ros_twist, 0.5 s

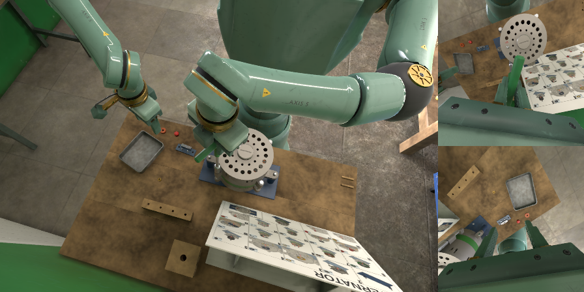R 404 -297 982, 0 0 -100, -41 -91 0, 58. L 465 -82 1090, -1 0 -100, 50 87 -1, 14. Base. Camera 675 -20 1574, -40 -11 -91, -28 96 0

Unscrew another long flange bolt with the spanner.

right_twist: {linear: {x: 0.000, y: 0.000, z: 0.000}, angular: {x: 0.00, y: 0.00, z: 0.00}}
right_gripper: {position: 0.058}
left_twist: {linear: {x: 0.001, y: -0.001, z: 0.000}, angular: {x: -0.01, y: 0.00, z: 2.09}}
left_gripper: {position: 0.000}
cmd_vel: {linear: {x: 0.000, y: 0.000}, angular: {z: 0.000}}
